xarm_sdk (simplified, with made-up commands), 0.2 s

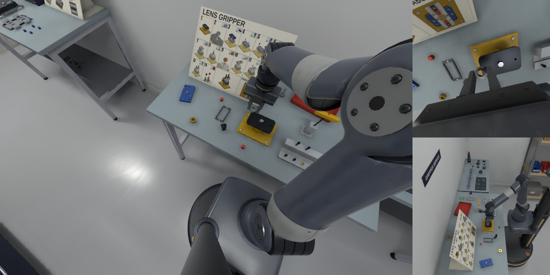R 413 207 112, 0 0 -100, 0 -100 0, 27. Base. Head 30 64. Camera -6 185 611, 38 22 -90, 50 -87 0
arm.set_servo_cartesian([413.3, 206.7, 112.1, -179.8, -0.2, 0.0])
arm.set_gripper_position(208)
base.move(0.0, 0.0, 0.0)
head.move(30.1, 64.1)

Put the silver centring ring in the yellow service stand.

arm.set_servo_cartesian([404.6, 165.2, 106.7, -180.1, -0.1, 0.0])
arm.set_gripper_position(162)
base.move(0.1, 0.0, 0.0)
head.move(30.0, 64.0)
